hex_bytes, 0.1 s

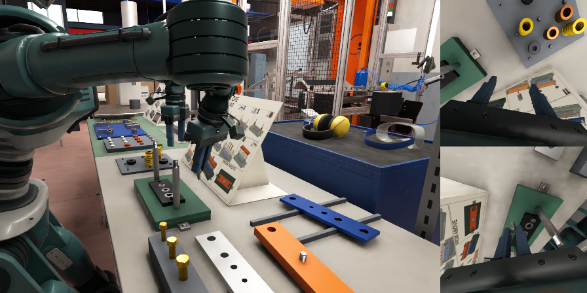R -48 224 657, -24 96 16, -56 0 -83, 12. L -145 225 928, 0 100 0, 32 0 95, 67. Base. Camera 337, 0 25 97, 100 -1 0

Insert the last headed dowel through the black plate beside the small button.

6E37F184B800800800FF0800800800800800800648800800800
